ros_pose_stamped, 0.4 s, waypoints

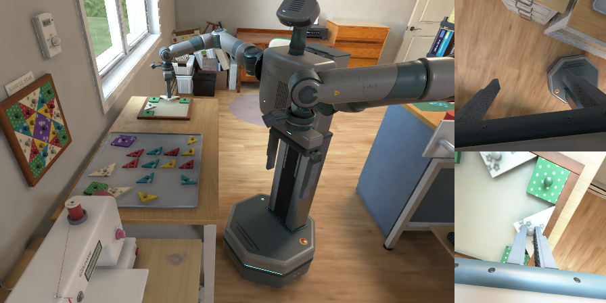R 339 -761 889, 0 0 -100, -27 -96 1, 14. L 440 434 1119, 0 0 -100, 0 -100 0, 128. Base. Camera 897 840 1594, -45 -70 -56, -86 51 5
right_pose: {position: {x: 0.3390, y: -0.7612, z: 0.8887}, orientation: {x: 0.991, y: -0.135, z: -0.002, w: 0.002}}
right_gripper: {position: 0.0143}
left_pose: {position: {x: 0.4399, y: 0.4336, z: 1.1186}, orientation: {x: 1.000, y: 0.000, z: -0.001, w: 0.000}}
left_gripper: {position: 0.1280}
base: {forward: 0.0000, left: 0.0000, turn_left: 0.000}

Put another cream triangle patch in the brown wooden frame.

right_pose: {position: {x: 0.3386, y: -0.7631, z: 0.8749}, orientation: {x: 0.991, y: -0.135, z: -0.002, w: 0.003}}
right_gripper: {position: 0.0072}
left_pose: {position: {x: 0.4397, y: 0.4337, z: 1.1186}, orientation: {x: 1.000, y: 0.000, z: 0.000, w: 0.000}}
